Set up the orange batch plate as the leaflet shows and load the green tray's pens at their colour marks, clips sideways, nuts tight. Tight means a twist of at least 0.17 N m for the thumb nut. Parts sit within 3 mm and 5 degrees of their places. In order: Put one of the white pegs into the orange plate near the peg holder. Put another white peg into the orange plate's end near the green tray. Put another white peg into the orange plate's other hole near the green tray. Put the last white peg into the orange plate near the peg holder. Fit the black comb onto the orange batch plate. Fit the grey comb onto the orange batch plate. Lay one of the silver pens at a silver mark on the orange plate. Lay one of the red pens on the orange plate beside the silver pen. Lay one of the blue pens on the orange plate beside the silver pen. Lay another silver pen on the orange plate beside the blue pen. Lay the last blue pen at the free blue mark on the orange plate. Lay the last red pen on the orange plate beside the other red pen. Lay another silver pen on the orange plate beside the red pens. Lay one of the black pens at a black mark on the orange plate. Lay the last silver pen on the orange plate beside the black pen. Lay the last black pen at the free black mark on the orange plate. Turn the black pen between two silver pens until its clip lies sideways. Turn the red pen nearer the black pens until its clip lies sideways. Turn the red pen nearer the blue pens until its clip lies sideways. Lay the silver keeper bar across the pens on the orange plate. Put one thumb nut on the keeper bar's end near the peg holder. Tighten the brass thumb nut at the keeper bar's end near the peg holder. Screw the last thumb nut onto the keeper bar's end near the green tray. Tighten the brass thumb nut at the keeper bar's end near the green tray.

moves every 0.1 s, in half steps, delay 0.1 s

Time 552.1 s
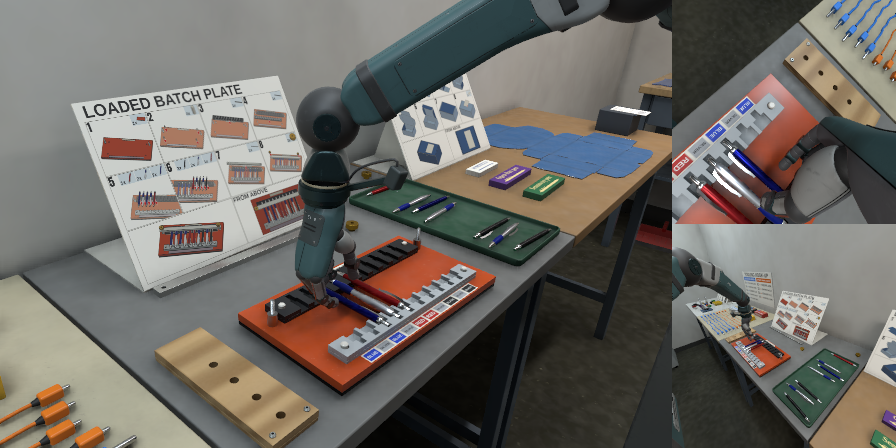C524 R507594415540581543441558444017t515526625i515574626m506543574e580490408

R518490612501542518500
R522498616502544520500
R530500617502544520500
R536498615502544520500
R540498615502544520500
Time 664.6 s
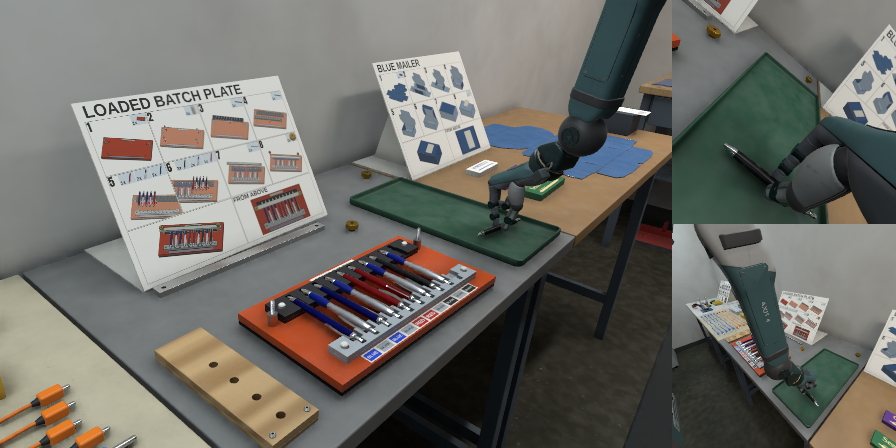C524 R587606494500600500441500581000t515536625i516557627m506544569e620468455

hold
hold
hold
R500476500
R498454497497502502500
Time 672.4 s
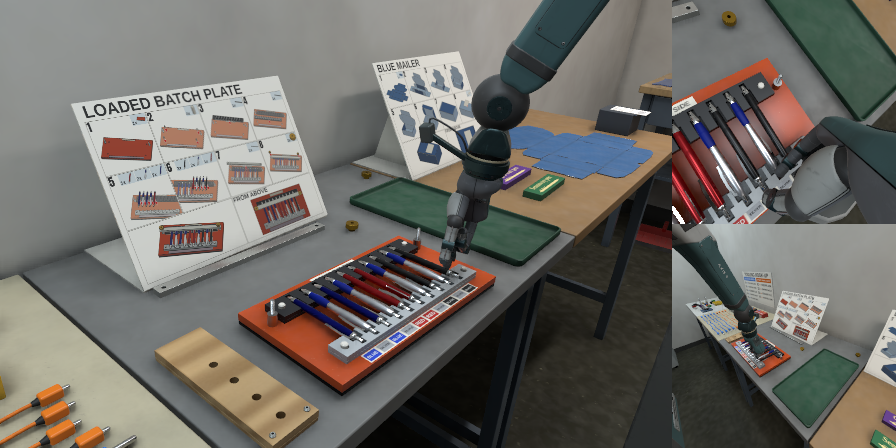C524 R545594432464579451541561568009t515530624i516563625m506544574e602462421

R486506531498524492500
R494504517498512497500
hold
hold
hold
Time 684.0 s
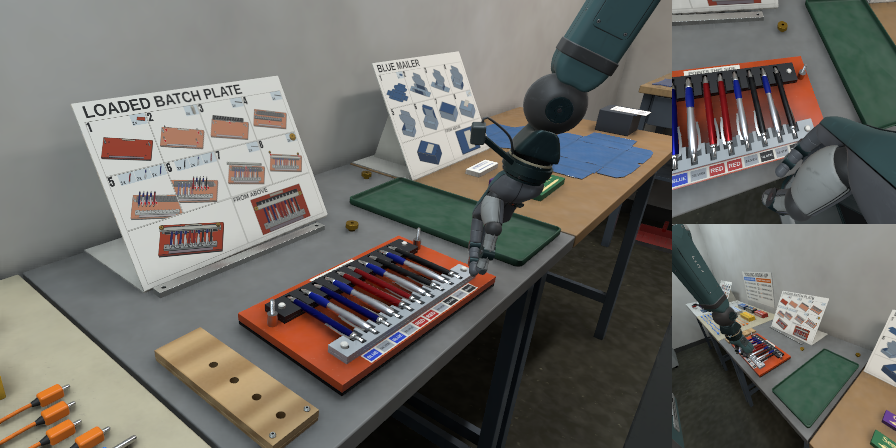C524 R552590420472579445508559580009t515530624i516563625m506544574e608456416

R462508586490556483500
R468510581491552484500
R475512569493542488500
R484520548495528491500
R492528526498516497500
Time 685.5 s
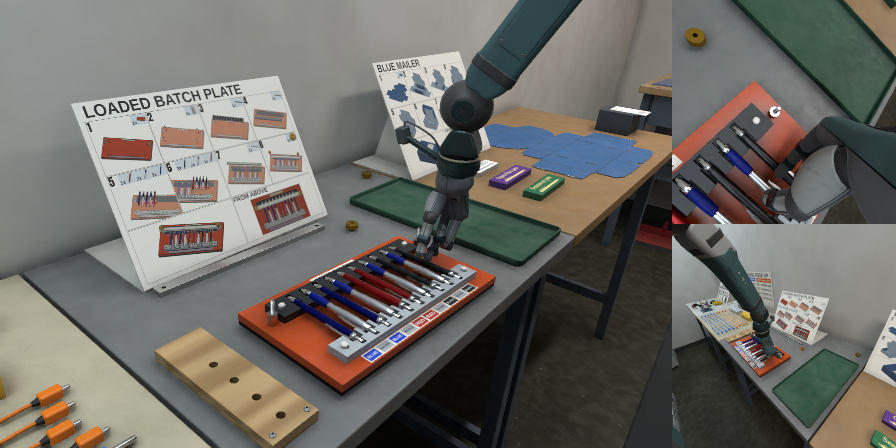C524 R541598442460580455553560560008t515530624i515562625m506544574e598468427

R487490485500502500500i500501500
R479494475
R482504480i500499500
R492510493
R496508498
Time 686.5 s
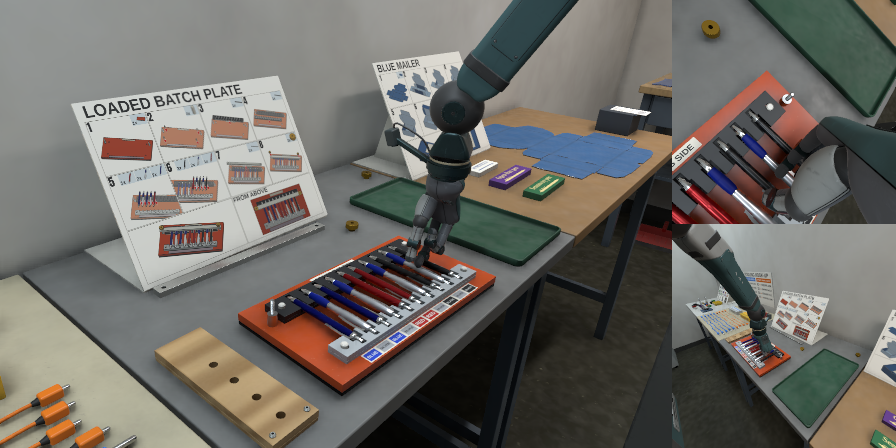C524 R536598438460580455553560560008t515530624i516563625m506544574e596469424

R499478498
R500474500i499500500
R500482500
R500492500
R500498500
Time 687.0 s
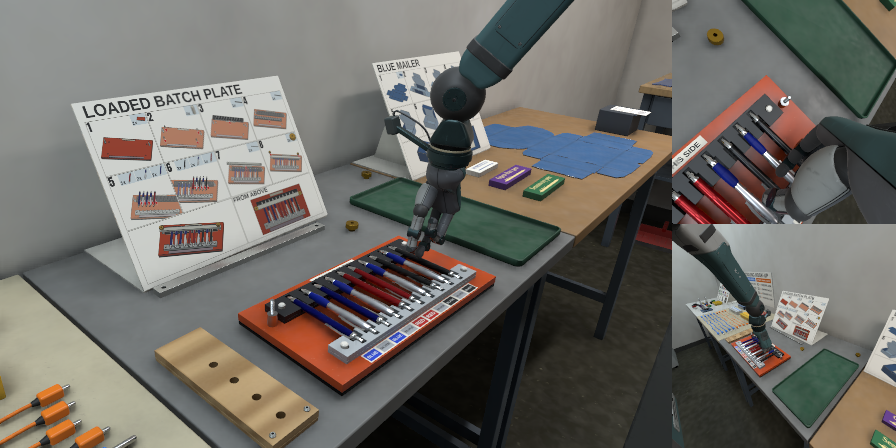C524 R536593437460580455553560560009t515530624i515564625m506544574e598466423

hold
R500496500t500495500i500505500
R499474494500498500500
R498456480500496500500
R497460446500488500500
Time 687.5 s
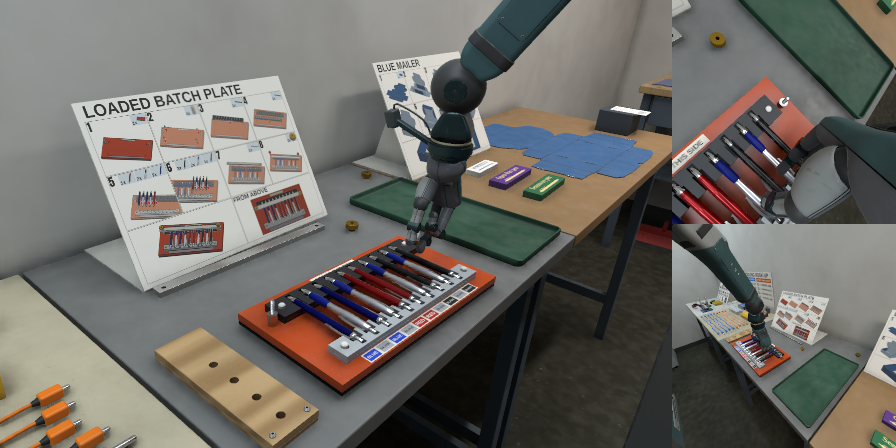C524 R536588436461580454552560561015t515526624i515568625m506544574e601463421

R493476414500480500500
R495488399500478500500
R501492396500476500500
R506492398500476500500
R511492397500476500500
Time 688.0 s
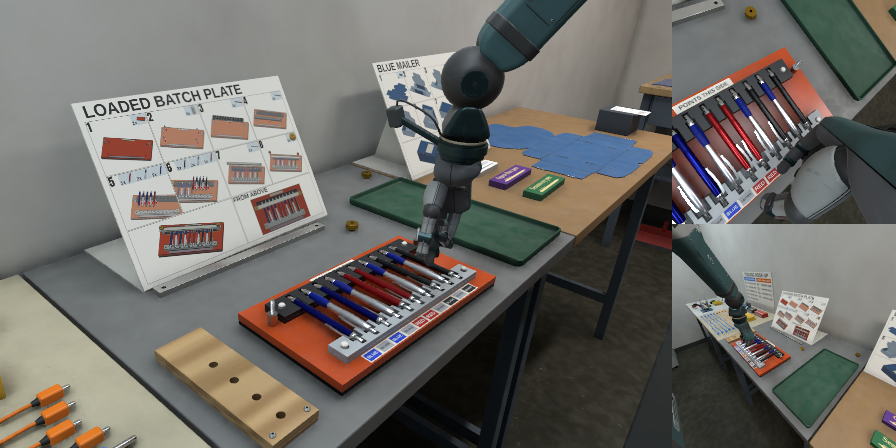C524 R536584407472580447537560571016t515525624i515568625m506544574e603459409

R515492397500474500500
R521492399500474500500
R526492400500476500500
R530492403500476500500
R534492402500474500500
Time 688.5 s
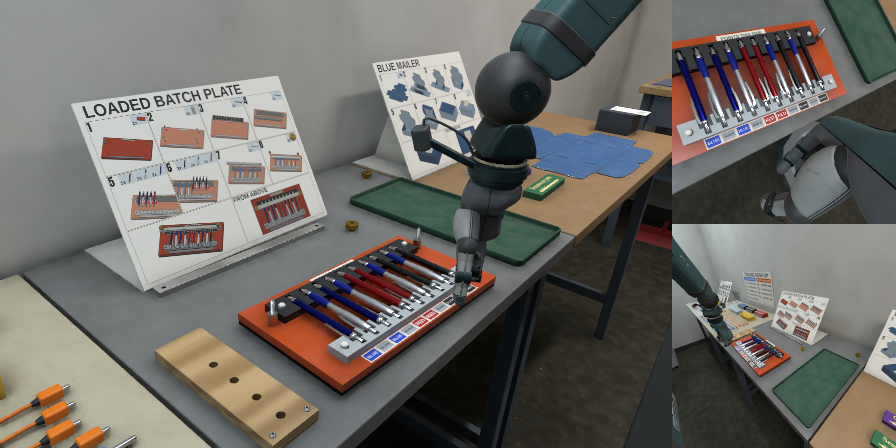C524 R543582381483580442521560577016t515525624i515568625m506544574e607456396

R539492407500474500500
R538492414500476500500
R540492424500478500500
R534494442500482500500
R526496457500488500500
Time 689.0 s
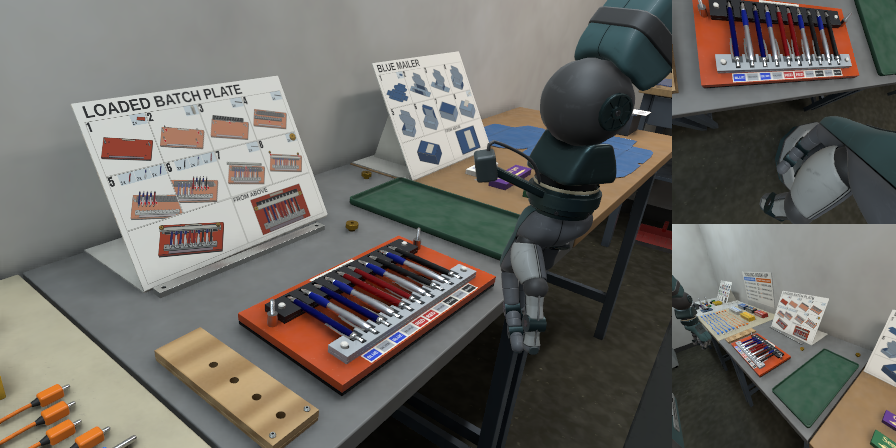C524 R554580360496580440505560580016t515525624i515568625m506544574e612453387

R514498476502494499500
hold
R498500501500498500500
R499500503
hold
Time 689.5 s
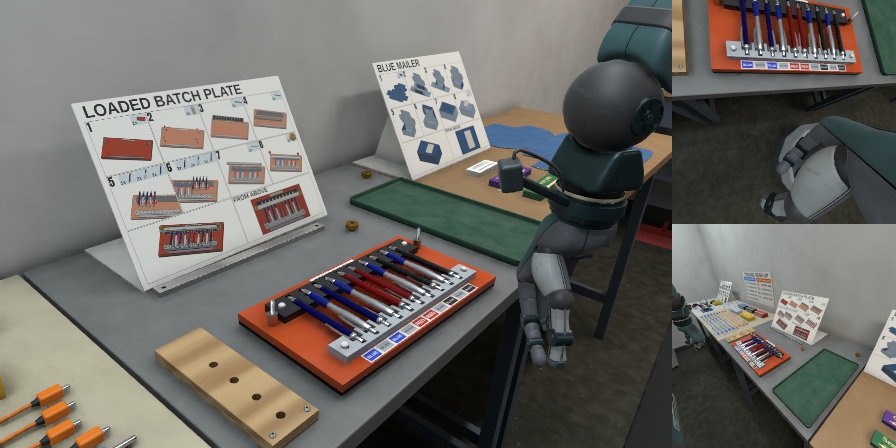C524 R555580357498580440502560580016t515525624i515568625m506544574e613453385

hold
B501500494
B504500485
B507500473
B509500463
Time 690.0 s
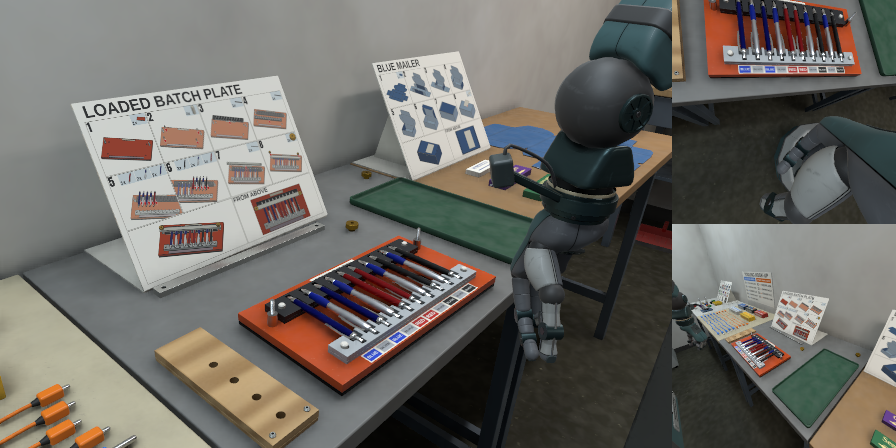C524 R552580360495580440505560580016t515525624i515568625m506544574e611453387

R498500501 B511500453
R499500503500502500500 B514499445
B516499438
B517499432
B518499427
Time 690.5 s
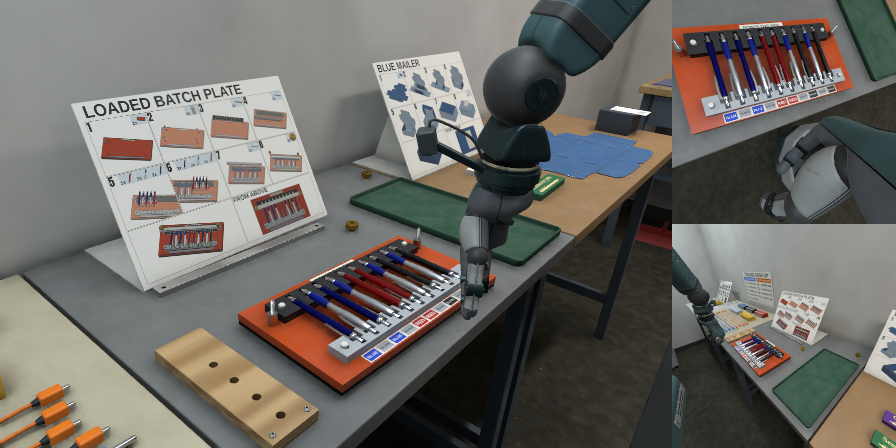C524 R537580381482580442523560576016t515525624i515568625m506544574e601453394

B519499423
B519498421
R498500501 B519498421
B519498424
B519499427
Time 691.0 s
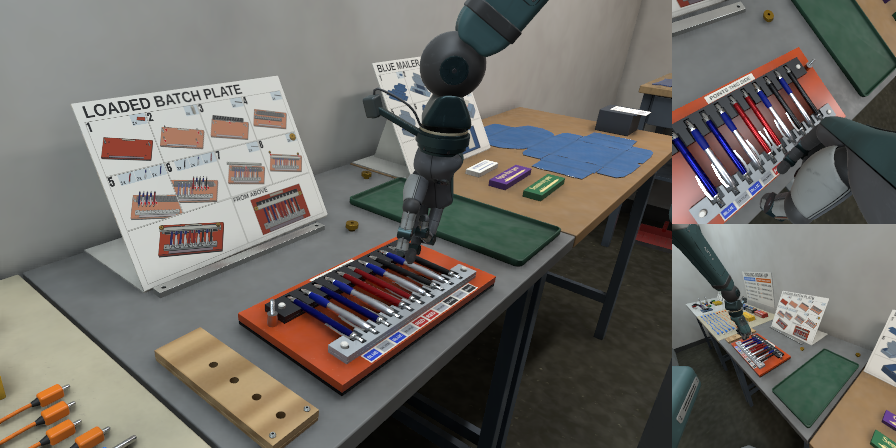C524 R526580414466580450544560566016t515525624i515568625m506544574e590453408

B517499431
B516499436
B514499443
R502500499 B512499451
B509499461
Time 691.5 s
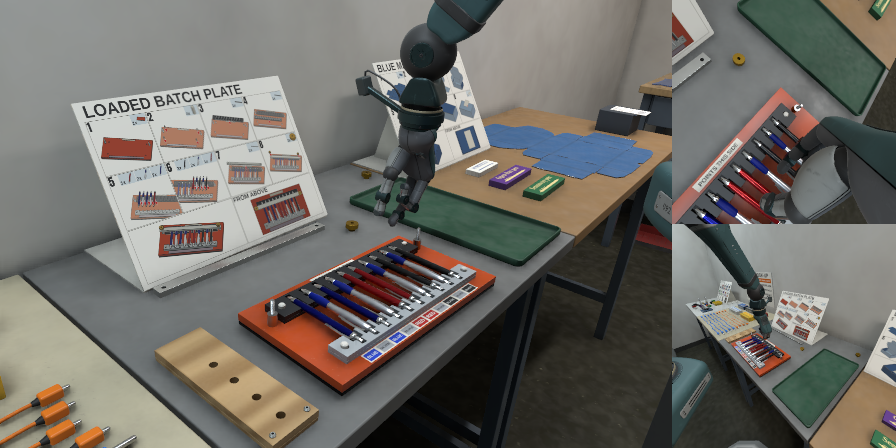C524 R523580441456580459558560554016t515525624i515568625m506544574e585453420

B507499471
B504499482
R499500498
hold
hold
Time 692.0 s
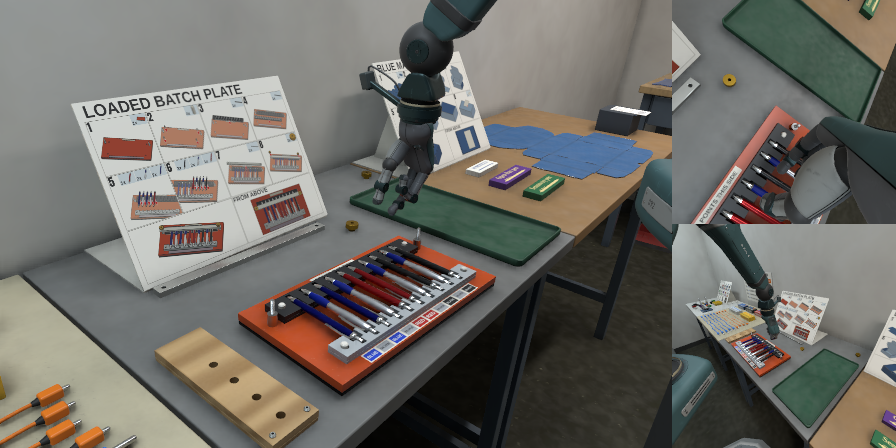C524 R524580448453580462561560551016t515525624i515568625m506544574e584453424

hold
hold
R486504503503486505500 B500500500
R471508510507470512500
R457512513511458515500
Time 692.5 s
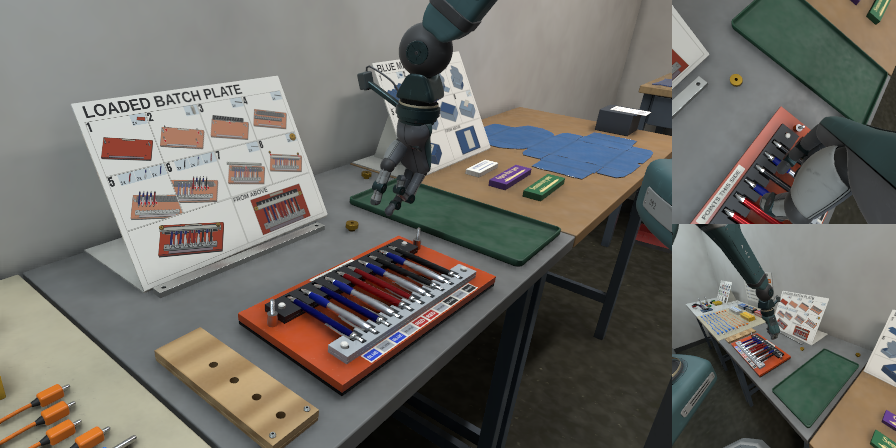C524 R521581449454579459553561559016t515525624i515568625m506544574e583454424

R449514515514450517500
R444514516517448518500
R445512513520448519500
R443512514522446518500
R444514511525446516500
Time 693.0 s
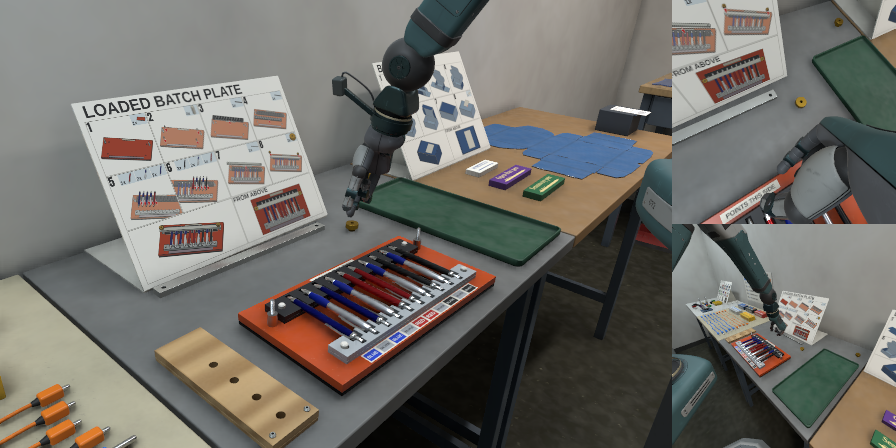C524 R507584452465580452509554584016t515525624i515568625m506544574e576460427

R444512511527448515500
R443512509527448515500
R444512507530448513500
R444512507530450513500
R444512507532452512500
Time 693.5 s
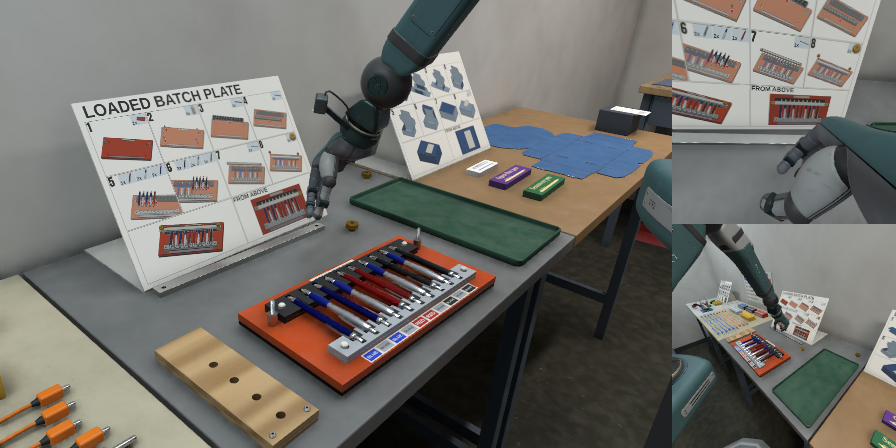C524 R492588455477589459460530587016t515525624i515568625m506544574e569466428

R446512506534452511500
R445512504536452511500
R445514504535456510500
R439526507527466507500
R433536508519478505500
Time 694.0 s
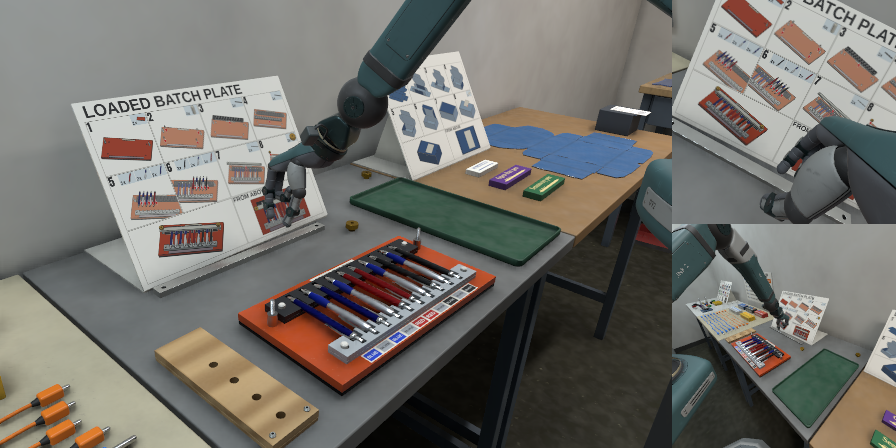C524 R477593457483596480427501568016t515525624i515568625m506544575e562475429

R442536508509488504500
R458530508
R478516506
hold
R500500500
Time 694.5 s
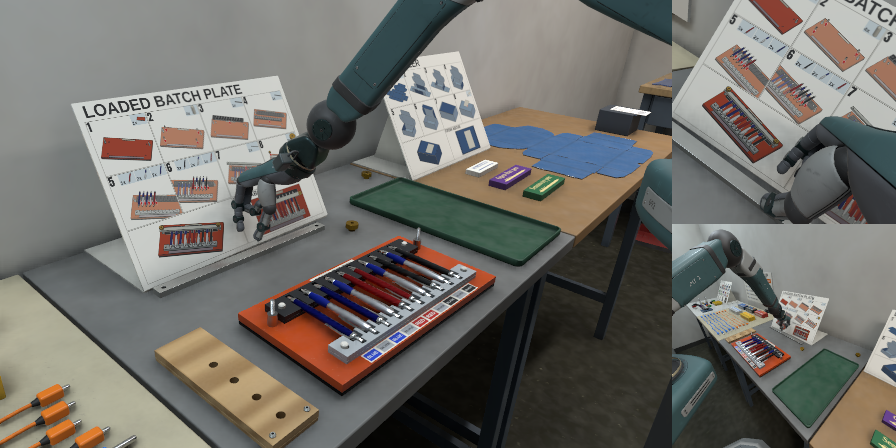C524 R467599459482597483423497564016t515525624i515568625m506544575e556485430

hold
R503504498
R513516490
R522530483500498500500
R521536484
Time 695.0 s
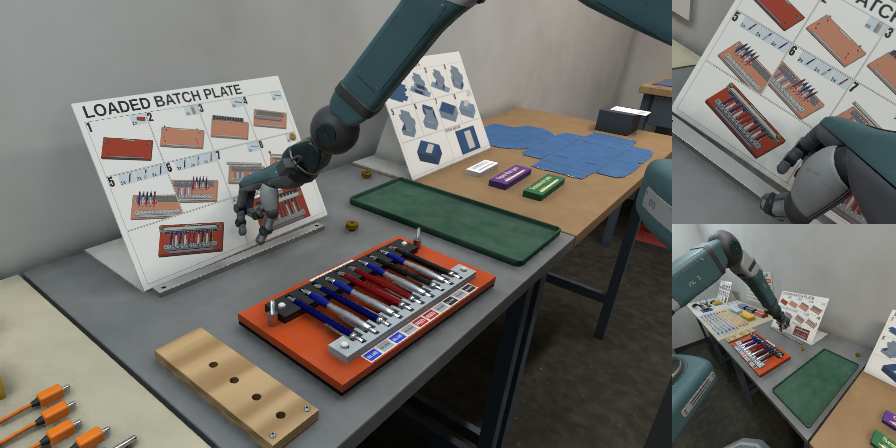C524 R470603457482597483423497563016t515525624i515568625m506544574e556485430

R512534489
R506522494
R503512498
R503504498
R506504494
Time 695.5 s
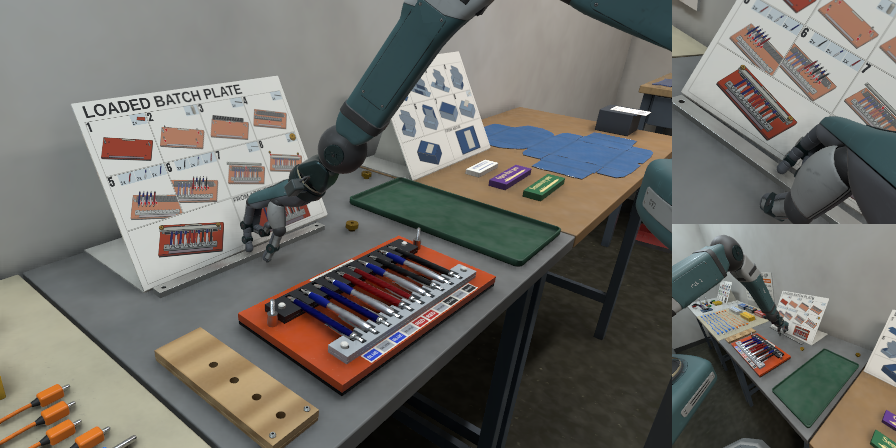C524 R472607456482597483423497563016t515525624i515569625m506544574e555488430

R510504490500498500500
R514504488
R514504488
R511502487
R508494491
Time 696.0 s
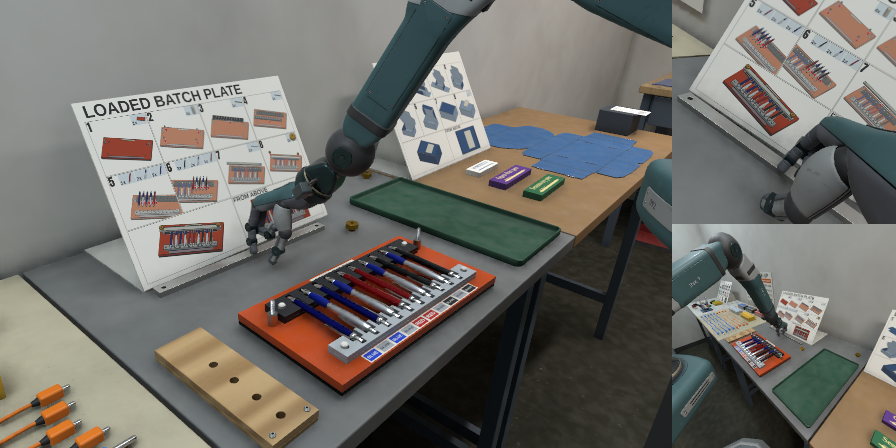C524 R475608453482597483422496562016t515525624i515569626m506544574e555486429

R499482498
R484476512
R472476523
R478484517
R492492507500500500500
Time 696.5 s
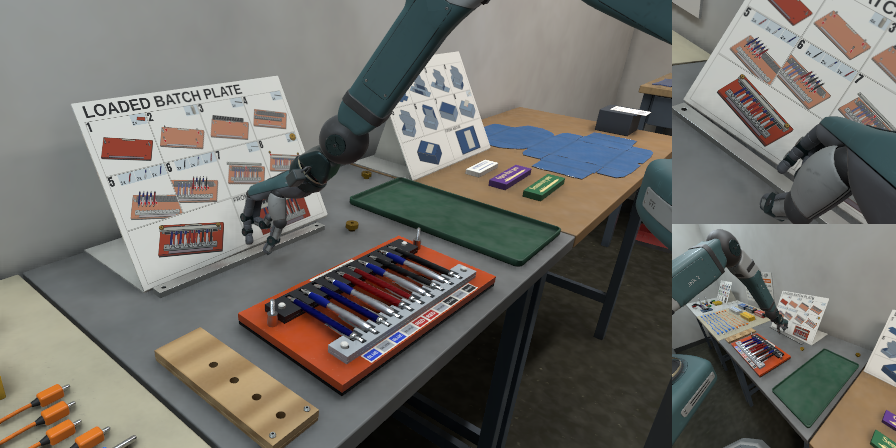C524 R471603456482597483422497563016t515525624i515569626m506544574e556485429

hold
hold
R493514511500502500500
R487524517
R489526513
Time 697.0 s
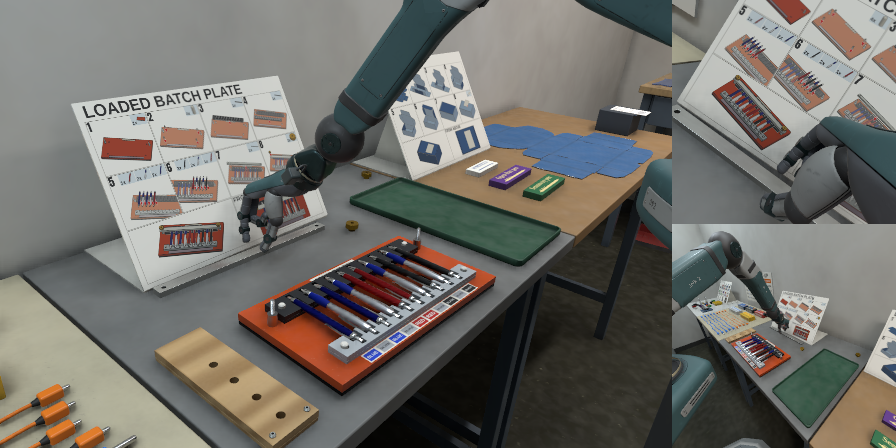C524 R469605458482597483423497563016t515525624i515569626m506544574e555487430

R497520506
R501514502
R503512498
R506508494
R509504492
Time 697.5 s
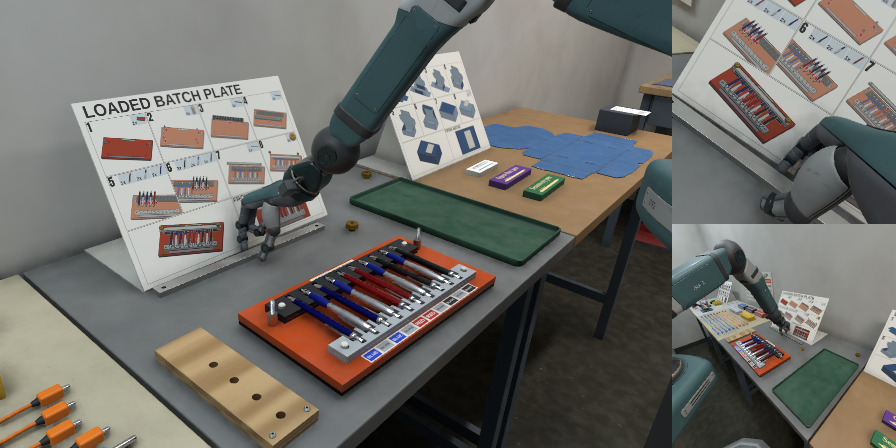C524 R469609458482597483423496563016t515525624i515569626m506544574e554490431

R512500489
R512500489
R503504494
R496506500
R494508501
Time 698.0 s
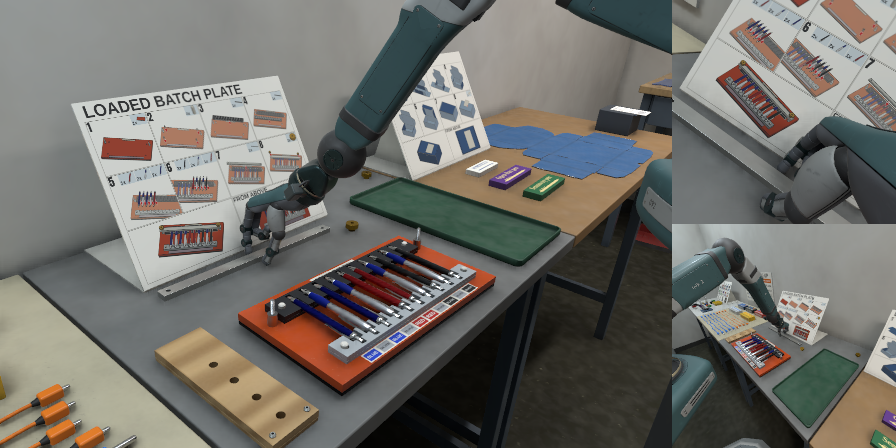C524 R471610456482597483423497563017t515525624i515569626m506544574e554490430

R498508501
R500510500500500500500
Rt500506500i500495500
hold
Ri500494500
R498510501t500506500i500500499
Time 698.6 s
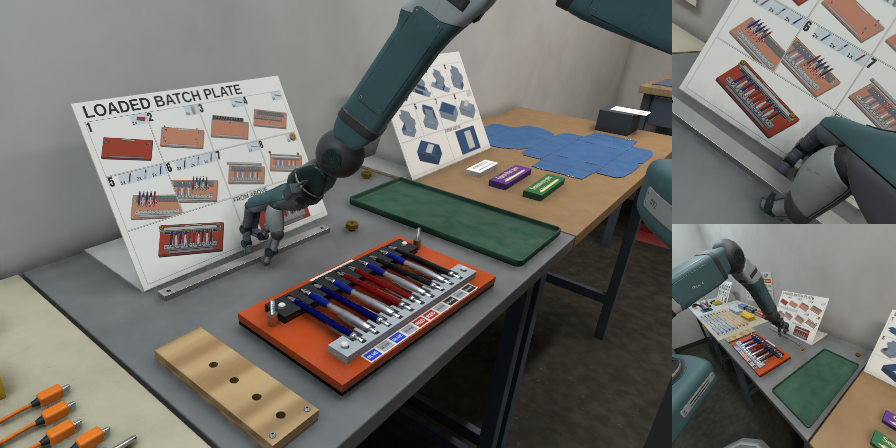C524 R471609456482597483423497563014t515526625i515566626m506544574e554490430

Rt500506500i500502500
Rt500507500i500502500
Rt500508499
Rt500509499
Rt500508499
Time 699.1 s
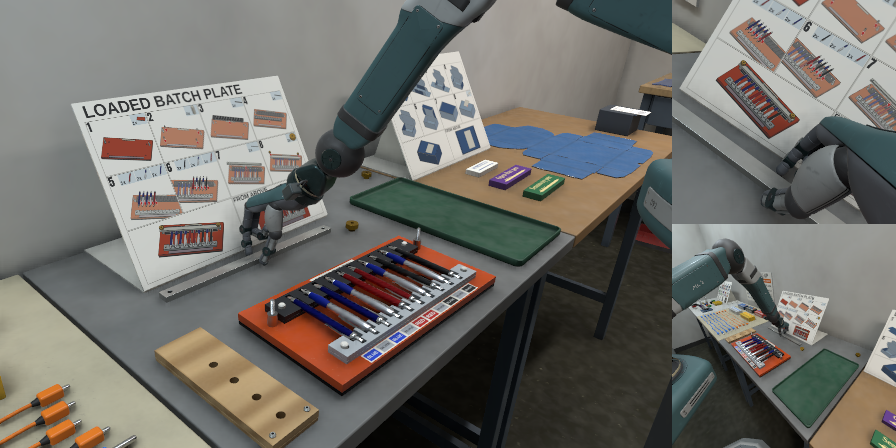C524 R471609456482597483423497563009t516531625i515566626m506544574e554490430

Rt499505498i500497499
Rt500512496i501488497m500500498
Rt501522492i503479493m500500497
Rt502527489i504475490m500500497
Rm500500497
Rm500500497
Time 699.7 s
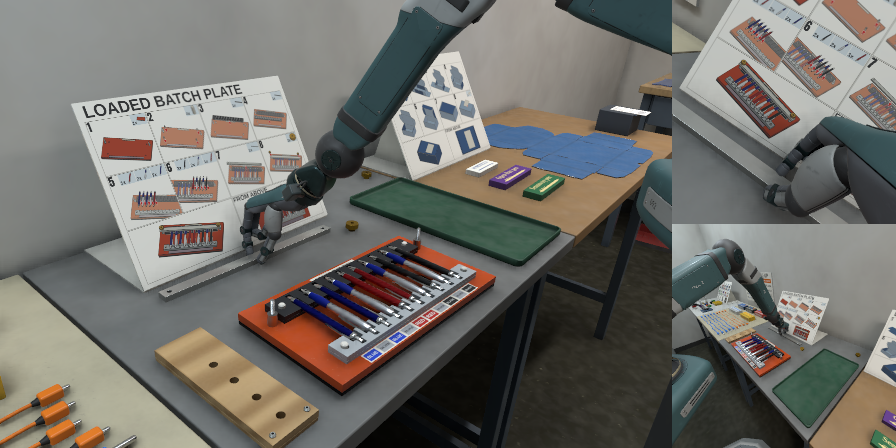C524 R471610456482597483423497563004t516534624i515563625m507544570e554490430

Rm500500497
Rm500500497
hold
Rm500500497
R498496501
R498474501m500500497
R498444501t501524491i504478492m500500497
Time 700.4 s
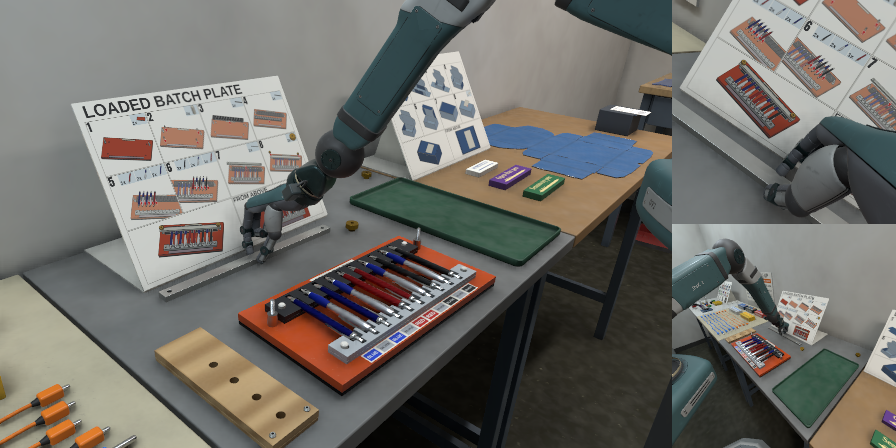C524 R471608456482597483423497563004t516535624i515563625m507544565e554488430

R500420500t502525490i504477491m500501498
R514420492t502526489i504475490
R533436481499500498500
R553460468497500499500t503526489
R568480457497500499500
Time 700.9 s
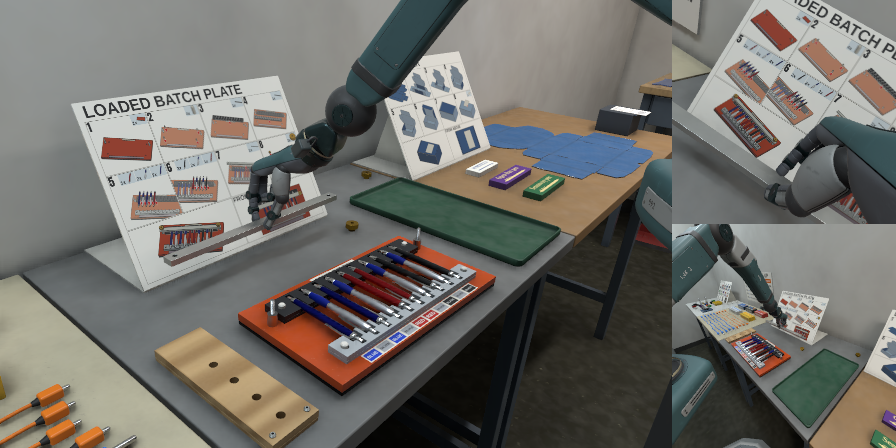C524 R477591453482597482423497563004t515535624i515563625m507545563e563473426

R576492452496500498500
R579496453496500498500
R580498455496500498500
R578498456496502498500
R575498457495502499500
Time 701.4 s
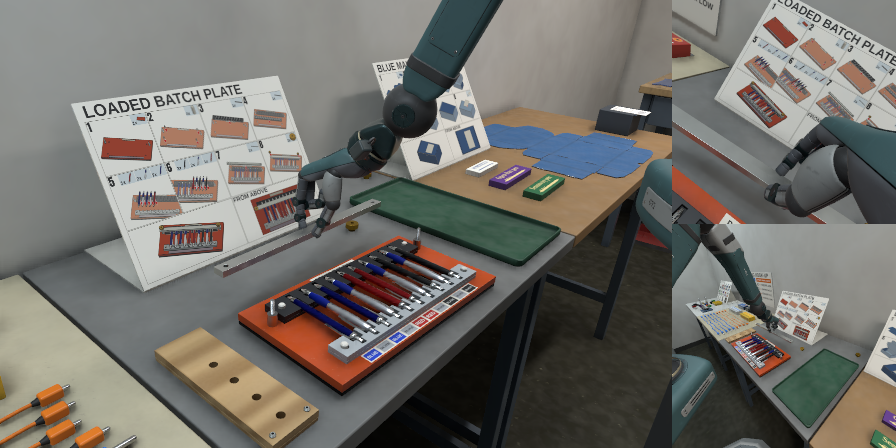C524 R499589441483596479423500564004t515535624i515563625m507545563e571462422

R571498462
R558502469
R542510476
R523512484
R509506492499500498500
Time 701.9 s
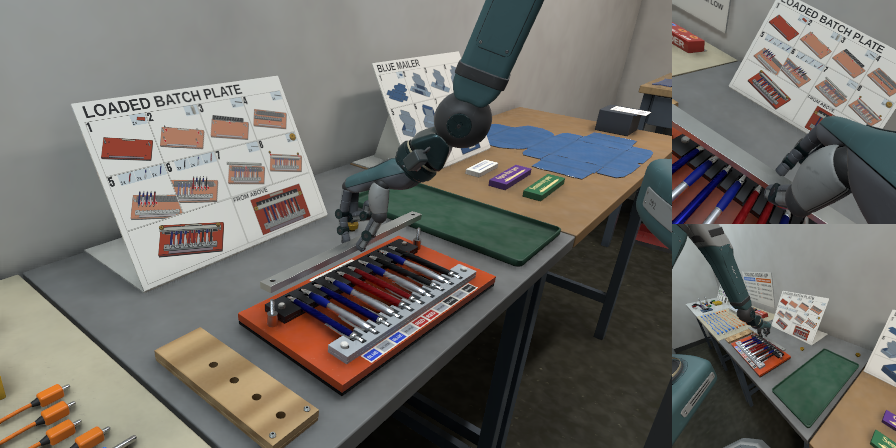C524 R512591433483596478423501564004t515535624i515563625m507545563e575458419

hold
hold
hold
R500500500498506504500
R501502502495510507500
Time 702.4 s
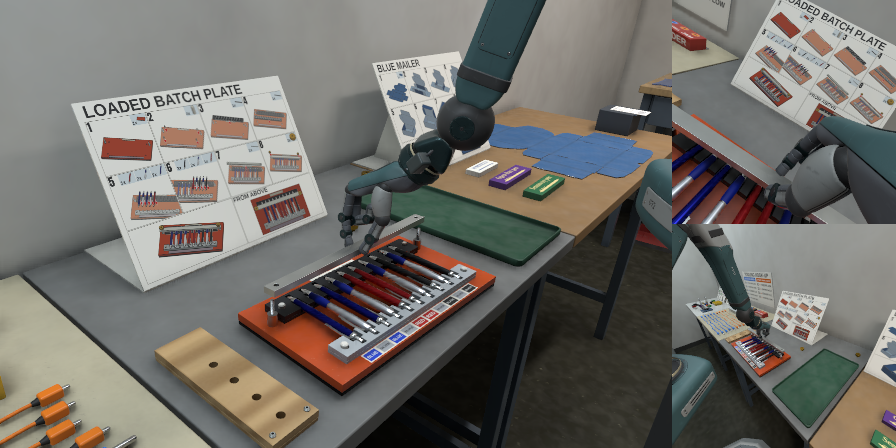C524 R513591433482596477424501565004t515535624i515563625m507545563e574458419

R503504501
R501506502499502503500
R500508500
R500508500
hold
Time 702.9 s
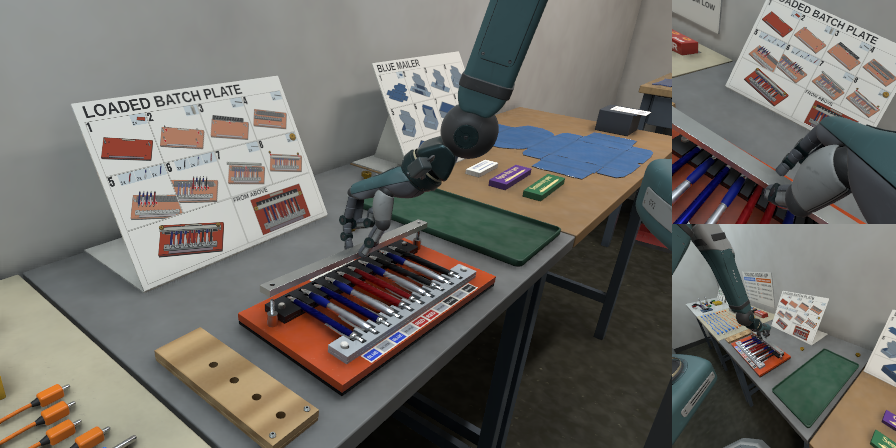C524 R513593433479595476426500567004t515535624i515563625m507545563e573460420

hold
hold
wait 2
R499502498
R499506498
R500508500
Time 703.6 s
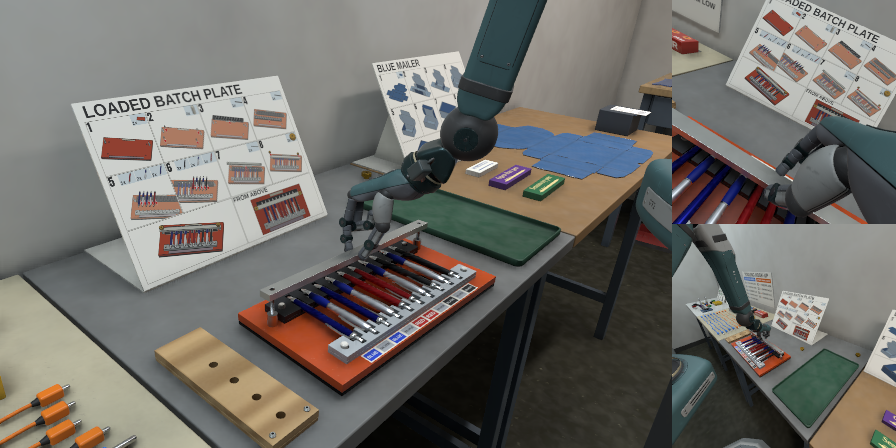C524 R513594433479595476426500567004t515535624i515563625m507545563e572461420

R500508500
hold
hold
Rt504526489
hold
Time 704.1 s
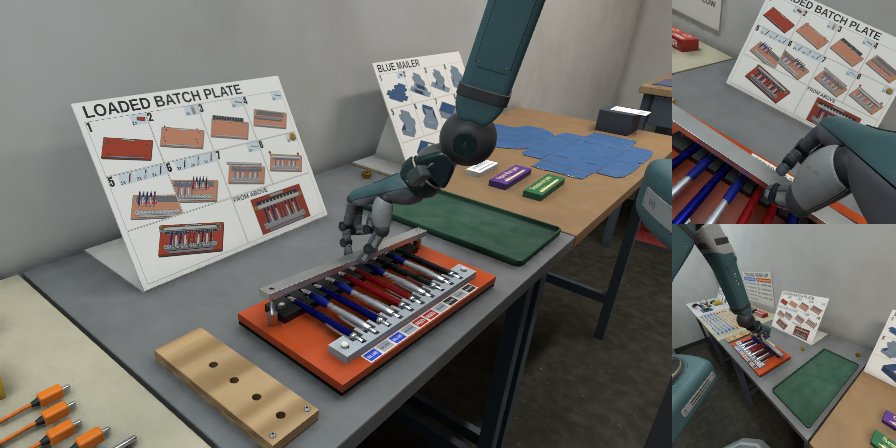C524 R513595433479595476426500567004t516535624i515563625m507545563e571462421

R500500500
R501506502
R501512502
R500512500
R502508499
R502506499
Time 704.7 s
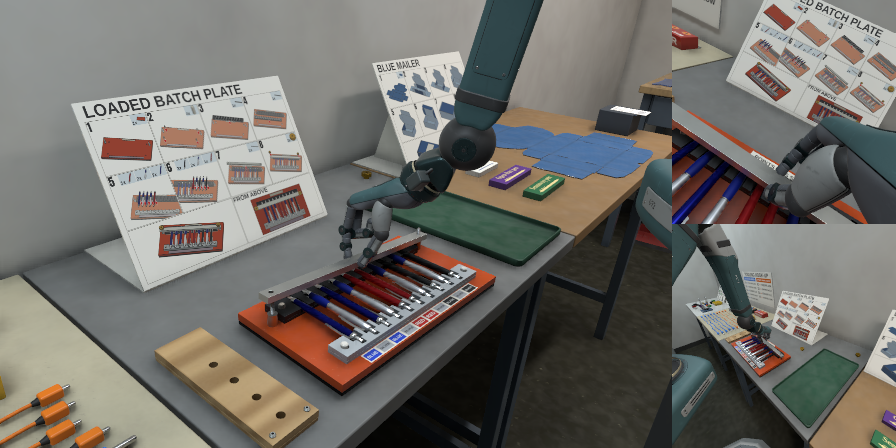C524 R513597433478595476426500567004t516535624i515563625m507545563e569463421

hold
hold
R502498499501498497500
R503492498502496499500
R503496498502498499500
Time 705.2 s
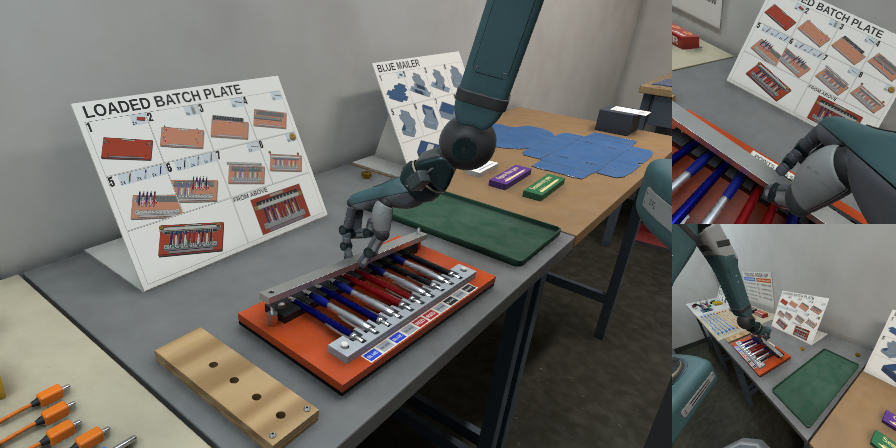C524 R513596433479595477425500566004t516535624i515564625m507545563e570463421

R502502499
R500506500
R500506500
R502504499
R503500498
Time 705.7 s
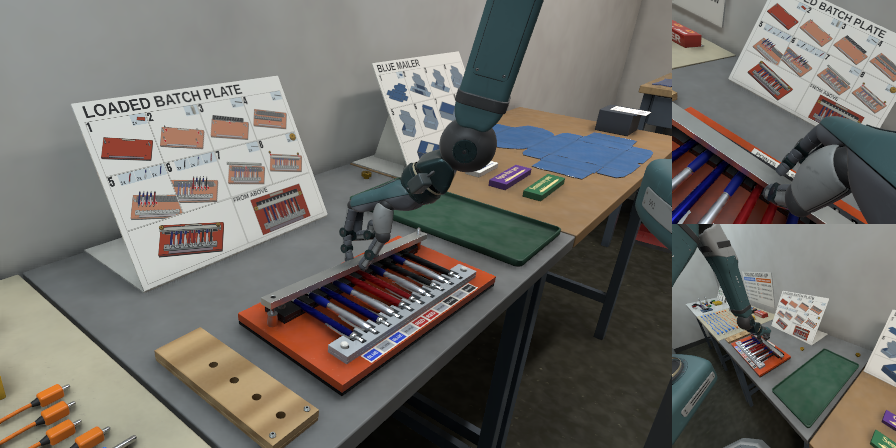C524 R513598433480595477425500566004t516535624i515564625m507545563e569463421

hold
hold
R502498499
R500498500
R498498501
R498498504
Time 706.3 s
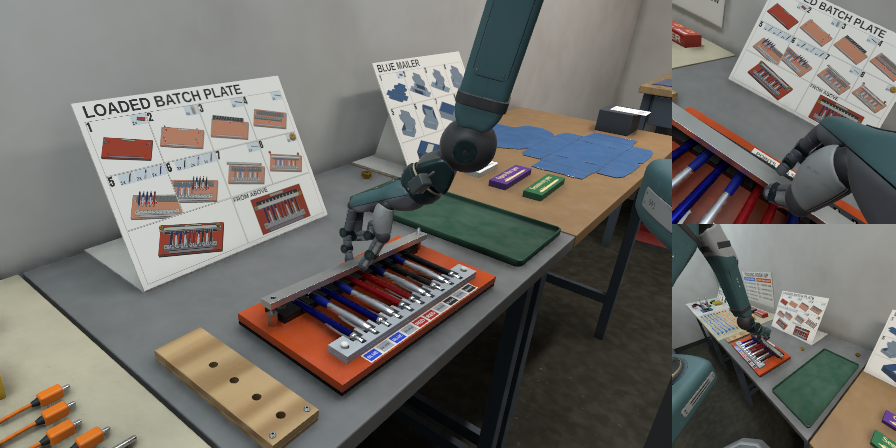C524 R513598433480595477425500566004t516535624i515564625m507545563e569463421

R496500505
hold
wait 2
R500500500
R502502499
hold
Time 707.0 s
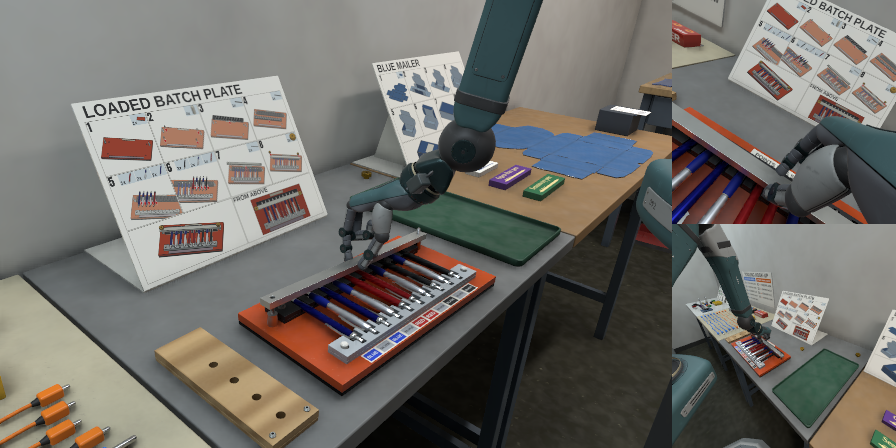C524 R513598433480595477425500566004t516535624i515563625m507545563e569464421

hold
hold
R500506500
R500512500
R500510500
hold
